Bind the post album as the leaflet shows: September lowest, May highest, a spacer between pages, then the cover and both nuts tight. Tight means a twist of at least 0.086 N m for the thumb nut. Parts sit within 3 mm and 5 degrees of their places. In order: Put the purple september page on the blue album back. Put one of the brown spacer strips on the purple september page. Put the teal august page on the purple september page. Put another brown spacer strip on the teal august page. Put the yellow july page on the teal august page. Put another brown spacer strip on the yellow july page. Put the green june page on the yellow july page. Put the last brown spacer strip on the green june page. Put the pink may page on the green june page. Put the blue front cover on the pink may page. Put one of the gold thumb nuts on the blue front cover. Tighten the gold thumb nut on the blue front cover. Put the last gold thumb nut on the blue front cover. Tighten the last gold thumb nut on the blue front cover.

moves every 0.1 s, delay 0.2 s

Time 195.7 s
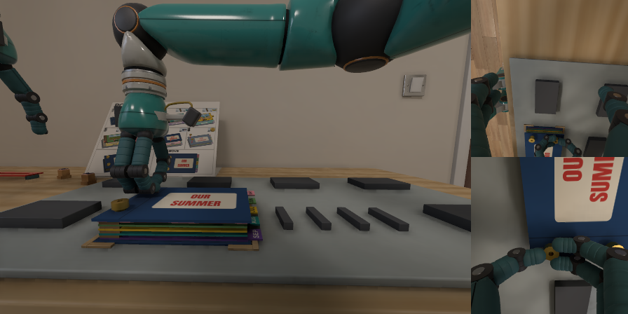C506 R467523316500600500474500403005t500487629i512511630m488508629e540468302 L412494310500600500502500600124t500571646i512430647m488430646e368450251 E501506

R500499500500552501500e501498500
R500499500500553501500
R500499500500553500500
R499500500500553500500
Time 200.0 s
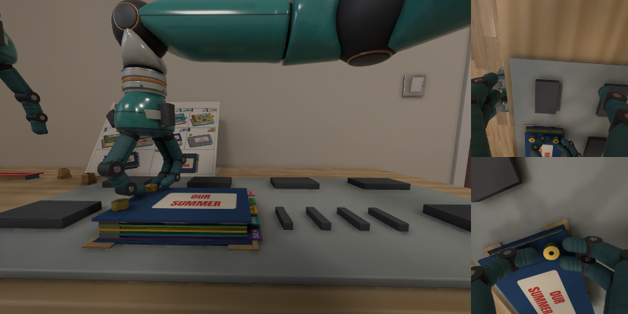C506 R467523315500600500532500595029t500478629i512523630m488524630e541466302 L412494310500600500502500600124t500571646i512430647m488430646e368450252 E501506

R503475499t500498500i500501500m500499500
R516468497
R531468494
R543472493
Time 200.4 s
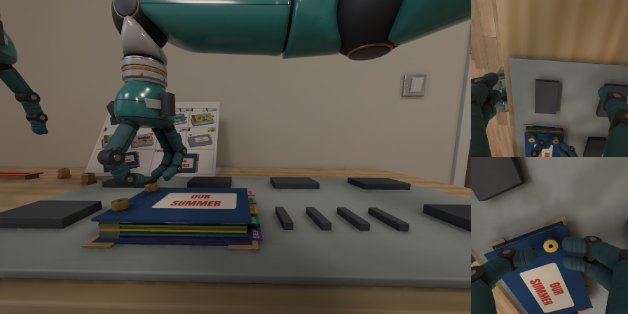C506 R470514314500600500533500595029t500476629i512522630m488522630e544462303 L412494310500600500502500600124t500571646i512430647m488430646e368450252 E501506

R548479491t500497500i500503500m500504500
R551483490t500490503i500512504m500512504e548492499
R551484491t500487509i500519515m500520515e550490495
R551484491t500476516i500523515m500523515
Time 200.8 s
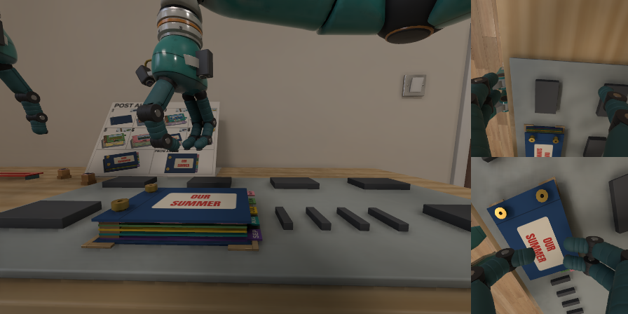C506 R490504311500600501533499594037t500472630i512527631m488527631e563457303 L412494310500600500502500600124t500571646i512430647m488430646e368450251 E501506

R551484490t500473513i500522510m500522510e548488488
R551484490t500474506i500524503m500524503e549483482
R550483491t500475501i500524501m500523501e548485479
R543485492e538491481
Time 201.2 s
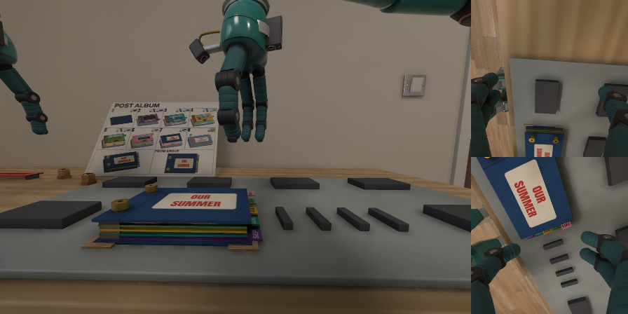C506 R512497307500600501533499594097t500442646i512556647m488556647e585452298 L412494310500600500502500600124t500571646i512430647m488430646e368450251 E501506

R533490494i500509500m500509500e529495484
R519494497t500496500e516496490
Rt500499500i500501500e505499497
hold
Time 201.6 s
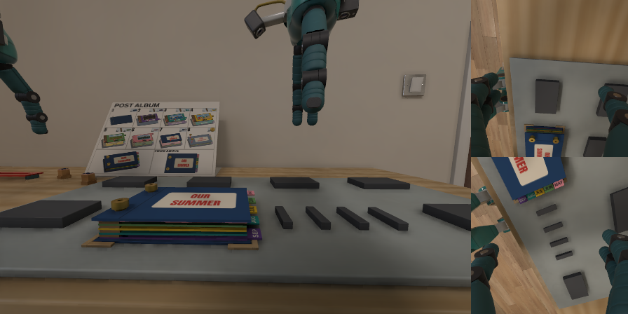C506 R526492304500600500533500594126t500426645i512574647m488573647e598449291 L412494310500600500502500600124t500571646i512430647m488430646e368450252 E501506

R499500500
hold
hold
hold
